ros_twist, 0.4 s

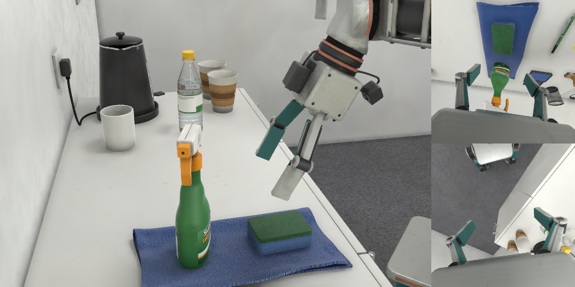R 495 9 294, 0 0 -100, 0 100 0, 144. L 348 585 155, 34 28 -90, -65 76 0, 113. Camera 71 1131 485, 52 -74 -42, -82 -57 -1

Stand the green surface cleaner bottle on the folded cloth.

finished: true
